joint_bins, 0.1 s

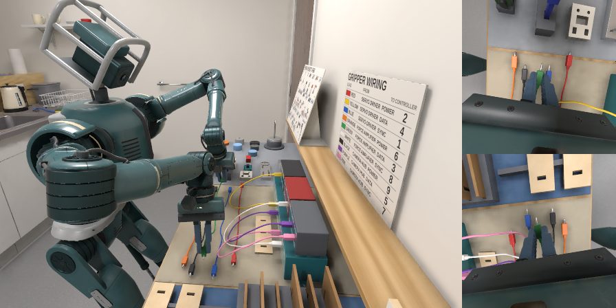R joints 108 51 -114 126 -96 91 -23, 373 -250 56, 6 -31 -95, -99 -12 -3, 11. L joints 116 20 -122 117 -81 81 -9, 374 133 57, 7 36 -93, 99 -12 3, 11. Torso joints 358. Base. Camera 492 -765 506, -9 93 -36, 100 9 -1

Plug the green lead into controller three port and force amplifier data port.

130 127 130 130 125 125 116 0 130 131 130 131 123 125 116 0 129 128 128 128
